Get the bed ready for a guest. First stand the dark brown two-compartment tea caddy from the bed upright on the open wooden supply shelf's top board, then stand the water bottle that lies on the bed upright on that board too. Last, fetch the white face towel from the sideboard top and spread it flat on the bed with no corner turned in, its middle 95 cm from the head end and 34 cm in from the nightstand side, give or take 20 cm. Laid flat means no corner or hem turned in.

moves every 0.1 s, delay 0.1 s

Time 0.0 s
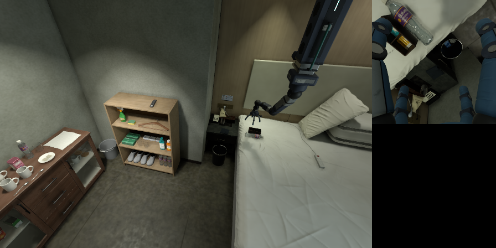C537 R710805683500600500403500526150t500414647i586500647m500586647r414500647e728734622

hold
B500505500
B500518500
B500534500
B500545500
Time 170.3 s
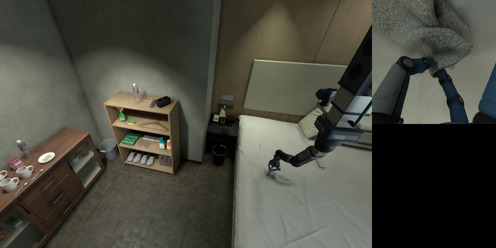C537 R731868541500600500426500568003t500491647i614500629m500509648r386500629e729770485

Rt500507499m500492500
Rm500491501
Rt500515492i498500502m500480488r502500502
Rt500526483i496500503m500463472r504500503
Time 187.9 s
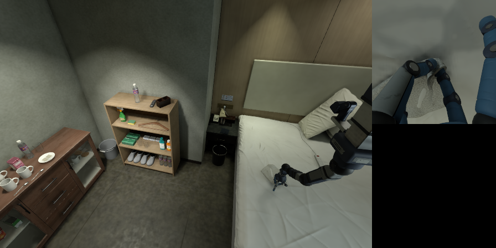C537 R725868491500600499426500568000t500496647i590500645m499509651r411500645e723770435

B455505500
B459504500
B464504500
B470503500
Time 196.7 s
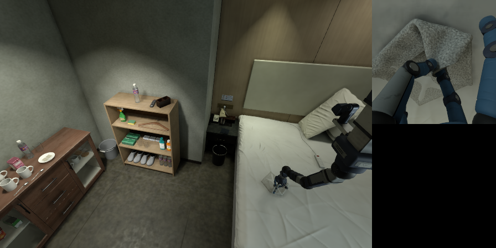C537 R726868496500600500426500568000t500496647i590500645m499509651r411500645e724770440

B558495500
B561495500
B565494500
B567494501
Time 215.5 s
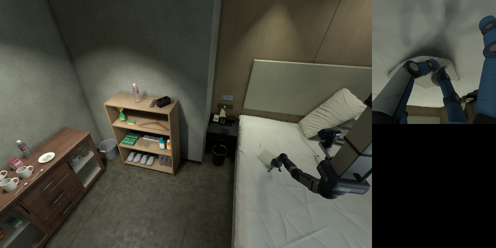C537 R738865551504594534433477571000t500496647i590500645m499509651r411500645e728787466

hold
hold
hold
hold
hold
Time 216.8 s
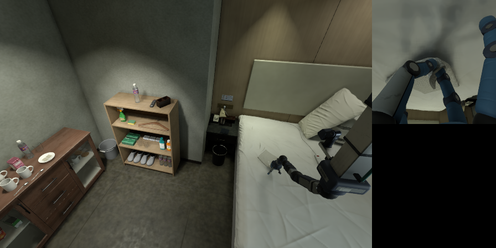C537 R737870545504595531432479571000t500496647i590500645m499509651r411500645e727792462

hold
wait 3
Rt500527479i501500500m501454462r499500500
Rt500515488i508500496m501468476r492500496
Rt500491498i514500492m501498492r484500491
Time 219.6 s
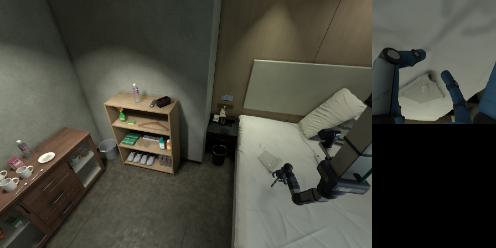C537 R726860501501598520431486571041t500472647i614500629m500529647r385500629e721817424

R490505450494503501500
R490506450495504502500
R491506451495505502500
R491505450495506501500
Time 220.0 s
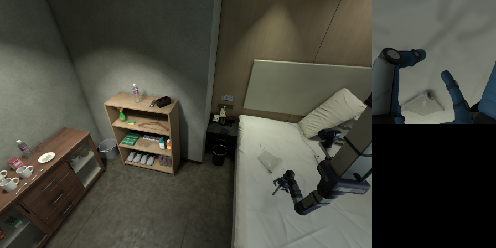C537 R722863479500599513436490576041t500472647i614500629m500529647r385500629e719820407

R492503450496507501500
R494502450496507501500
R495500451496506501500
R496498455496506501500
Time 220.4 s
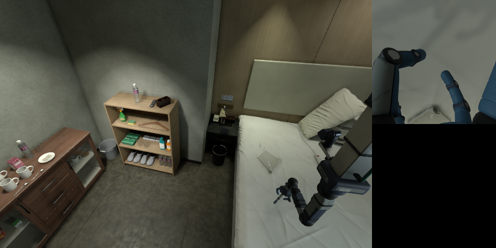C537 R719863457500600508444494583041t500472647i614500629m500529647r385500629e719820388

R497497463496505501500
R498497474497504500500
R499498486
hold
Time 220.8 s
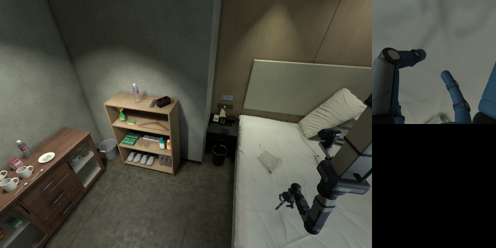C537 R718862444500600504450497586041t500472647i614500629m500529647r385500629e720818378

hold
hold
hold
R500497500
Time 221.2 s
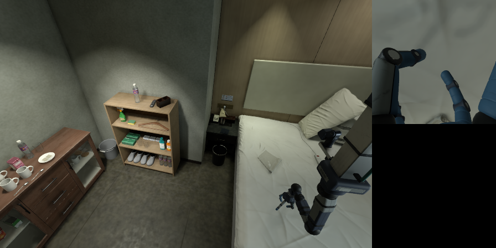C537 R718862444500600504449497586041t500472647i614500629m500529647r385500629e720818378

R500492500e500493501
R500486500e500485500
R500481500e500480500
R500477500e500480501
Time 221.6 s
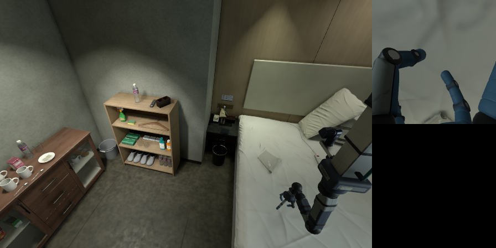C537 R718856444500600504449497586041t500472647i614500629m500529647r385500629e720813378

R500475500e500480502
R500478500e500480501
R500480501e500480500
R500480500e500480500
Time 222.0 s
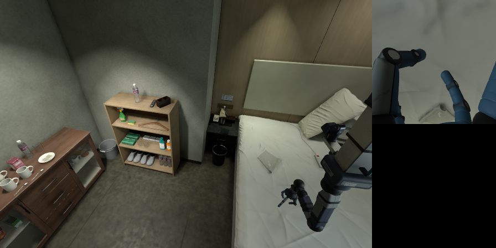C537 R718846444500600504449497586041t500472647i614500629m500529647r385500629e720804379

R500480500e500480500
R500480500e500480500
R500480500e500480501
R500481500e500480500
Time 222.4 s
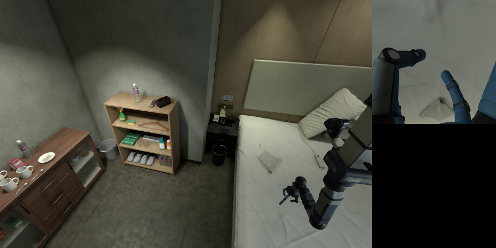C537 R718837444500600504449497586041t500472647i614500629m500529647r385500629e720796379

R500480500e500480500
R500481500e500480500
R500481500e500480500
R500480500e500480500
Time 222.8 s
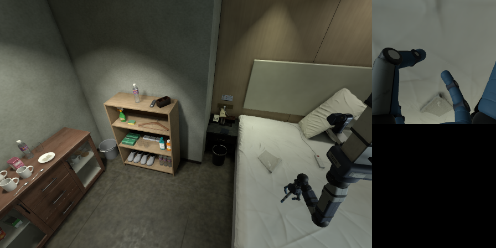C537 R718828444500600504449497586041t500472647i614500629m500529647r385500629e720787379

R500480500e500480500
R500484500e500480499
R500489500e500482498
Re500490499
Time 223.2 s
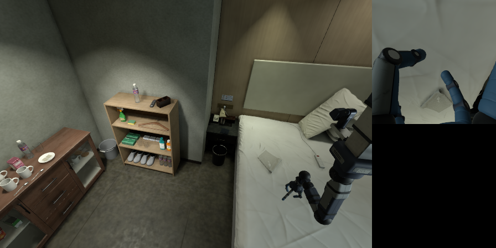C537 R718821444500600504449497586041t500472647i614500629m500529647r385500629e720778378

hold
hold
hold
hold
B502500500
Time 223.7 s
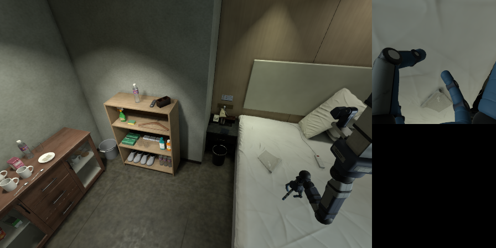C537 R718821444500600504449497586041t500472647i614500629m500529647r385500629e720778378

B507500500
B515500500
B524499500
B533499500
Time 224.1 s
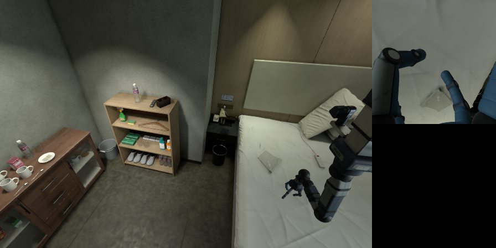C537 R719821450500600504449497586041t500472647i614500629m500529647r385500629e721778384

B540499500
B547499500
B553499500
B558499500
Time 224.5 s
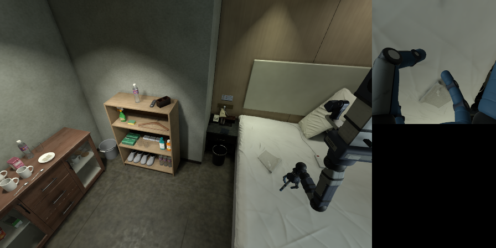C537 R723821470500600504449497586041t500472647i614500629m500529647r385500629e725778404

B562499500
B566499500
B568498500
B569498500
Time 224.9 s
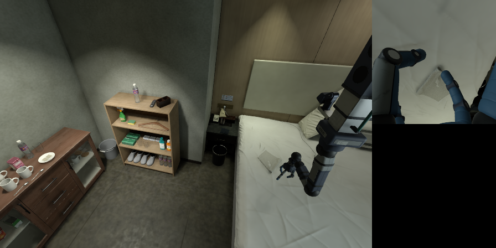C537 R728821498500600504449497586041t500472647i614500629m500529647r385500629e730778432

B569498500
B568499500
B566499500
B563499499
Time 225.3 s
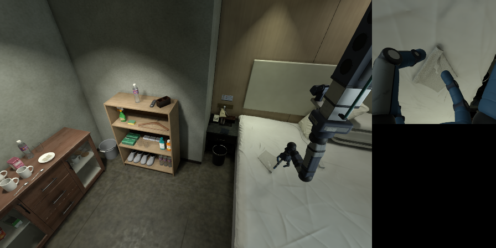C537 R734821528500600504449497586041t500472647i614500629m500529647r385500629e735778462

B559499499
B554499500
B548499500
B541499500
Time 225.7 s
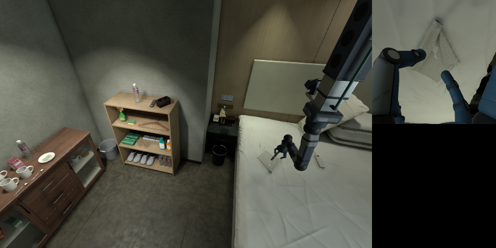C537 R738821552500600504450497586041t500472647i614500629m500529647r385500629e740778485

B534499500
B526499500
B518499500
B509500500
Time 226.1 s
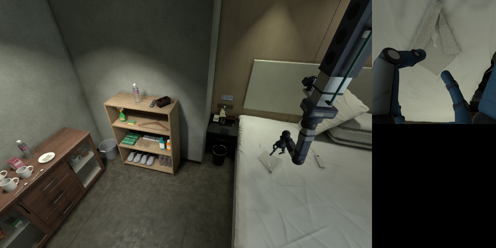C537 R741821564500600504450497586041t500472647i614500629m500529647r385500629e742778497

hold
hold
hold
hold
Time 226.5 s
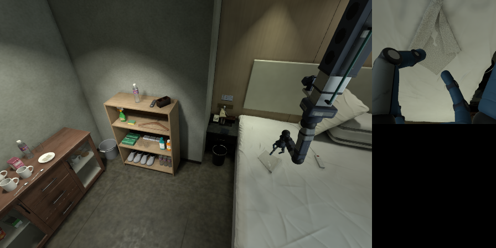C537 R741821564500600504450497586041t500472647i614500629m500529647r385500629e742778498

Rr501500500
Rt500509500i494501505m500498502r511500509
Rt500527499i459502524m500499506r541501523
Rt500545491i430503528m499494507r569502526
Rt500545485i420504520m499494506r577503518
Ri443503507m499493503
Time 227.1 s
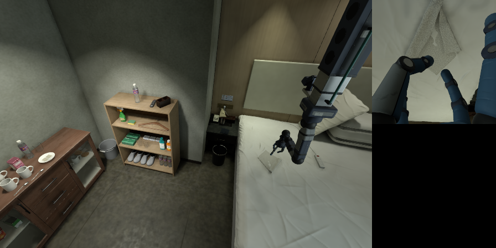C537 R741821564500600504450497586006t500505644i570502654m500528654r432501654e742778498

Rr529501500
Rt500505496i484500498m500496499r513500498
Rt500504497i489499496m500487494r511500496
Rt500496502i490498485m500490483r511499485
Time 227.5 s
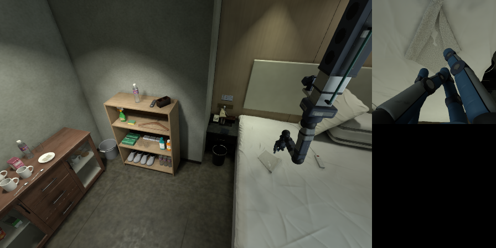C537 R741821564500600504450497586000t500521637i525504656m499527656r474503656e742778498

Rt500485508i495496467m501490466r506498467
Rt500479510i505496459m501498458r496497459
Rt500482508i510498468m501493465r490498468
Rt500491503m501497476r492499483
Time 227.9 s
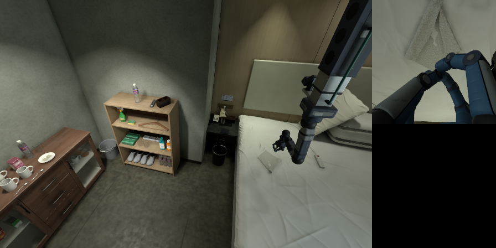C537 R741821564500600504450497586000t500508644i516500619m500521623r484500619e742778498

Rt500495501m500503493
Rt500496502i502500498m500503497r498500498
R500501500m500501498
R499509503500498500500
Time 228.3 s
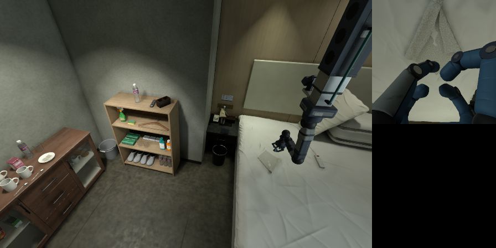C537 R741821564500600504450497586007t500500646i523500609m500523609r477500609e742778498

R499518505499496500500t500500501m500500499
R498529507499494500500
R498538508499493500500
R497544507499492500500
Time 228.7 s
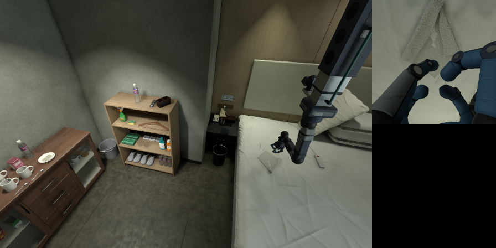C537 R740831567500600502444498583007t500500647i523500608m500523608r477500608e742778500

R497546505500491500500
R497545500500491500500
R498542497500491500500
R499533496500493500500
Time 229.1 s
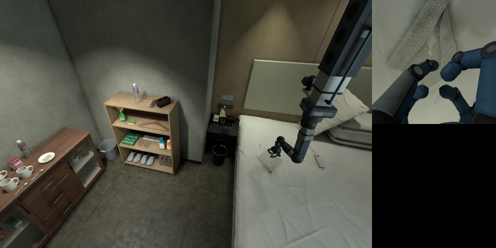C537 R739851568500600500433500574007t500500647i523500608m500523608r477500608e743778502

R499522496500496500500
R499511498500497500500
R500503500500499500500
hold
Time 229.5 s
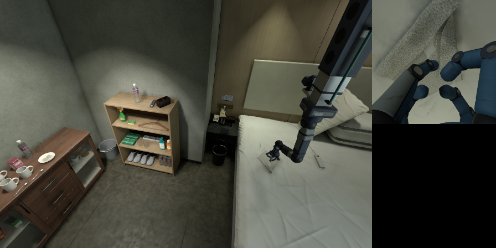C537 R738860567500600500429500570007t500500647i523500608m500523608r477500608e743779503

hold
B499500500
B490501500
R500500499 B475502500
B461504500
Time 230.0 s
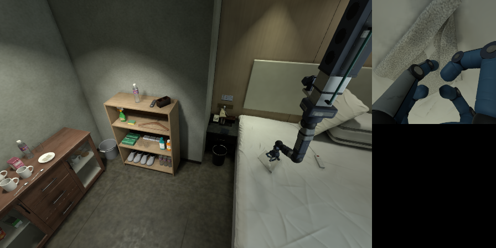C537 R738859565500600500429500570007t500500647i523500608m500523608r477500608e741779498

B455504500
B457504500
B466503500
B482502500
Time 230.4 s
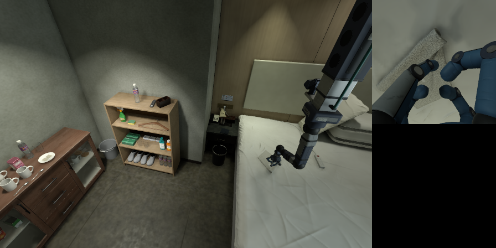C537 R733860545500600500429500570007t500500647i523500608m500523608r477500608e737779480

hold
hold
hold
hold
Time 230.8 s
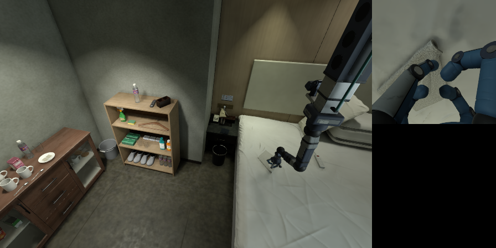C537 R732859544500600500429500570007t500500647i523500608m500523608r477500608e737779479

hold
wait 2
Rt500493503i503500508m500502507r497500508
Rt500469508i523500528m500513525r477500528
Rt500443508i556500535m500539538r444500535
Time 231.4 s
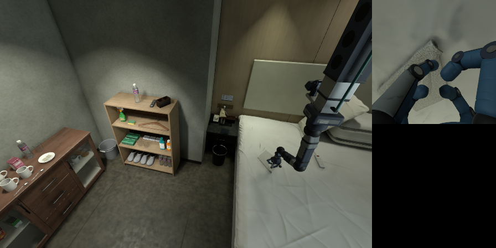C537 R732859544500600500429500570012t500496649i524500613m500524612r476500613e737779479

Rt500429498i580500515m500556530r419500515
Ri566500496m500549513r434500497
Rt500468491i540500485r464500487
Ri516500490m500511498r488500492
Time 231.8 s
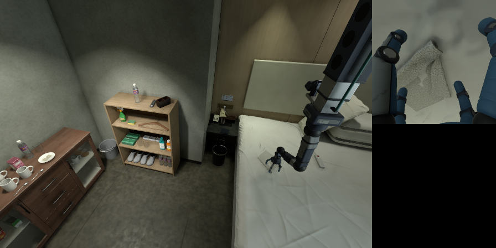C537 R732859543500600500429500570140t500423650i603500637m500579648r396500637e737779479

Ri507500495r492500494
Rt500500499i504500497m499500500
R500500500500507500500t500507500m500495500
R500501501500517500500t500510500m500492500
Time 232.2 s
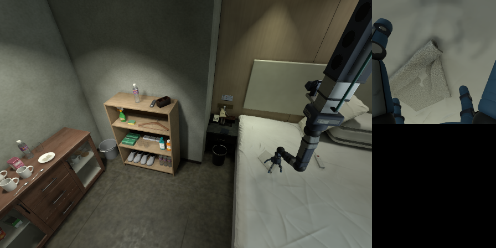C537 R732859543500600500430500571150t500415647i615500629m500585647r386500629e737779479

R499501502500528500500t500511500m500490500
R499501502500537500500t500509500m500490500
R499502502500542500500t500507500m500489500
R499502502500544500500t500505500m500489500
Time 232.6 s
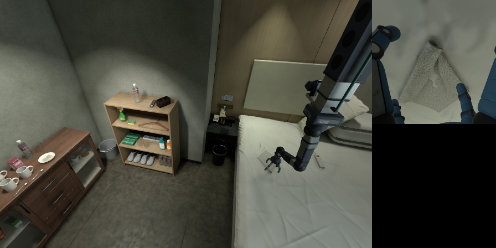C537 R732860544500600500470500595128t500429647i615500629m500572647r385500629e737779480

R499501502500545500500t500505500m500489500
R500501502500545500500t500506500m500489500
R500502502500545500500t500507500m500489500
R499502503500545500500t500507500m500489500
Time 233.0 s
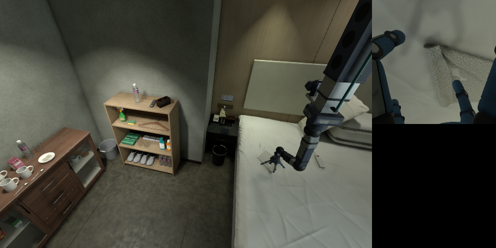C537 R732861545500600500537500593107t500436647i615500629m500559647r385500629e737779481

R499501503500545500500t500507500m500488500
R499501502501545500500t500508500m500488500
R499502501500544500500t500508500m500488500
R499502501500543500500t500507500m500488500
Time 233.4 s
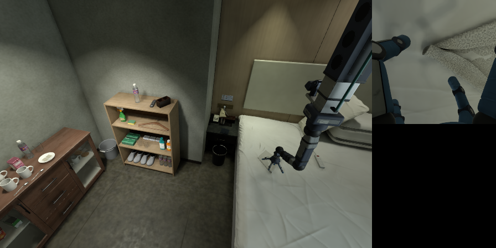C537 R731861546500600500588500548084t500445647i615500629m500545647r385500629e737779483

R500501502500537500500t500508500m500488500
R500501501500529500500t500509500m500488500
R500500501500517500500t500511500m500488500
R499500501500506500500t500511500m500494500
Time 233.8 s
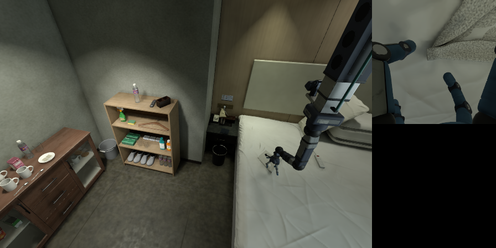C537 R731862547500600500600500499060t500455647i615500629m500532647r385500629e737779483

Rt500511499m500494499
R500500500t500511499
Rt500511500
Rt500504499i499500501m500493498r501500501
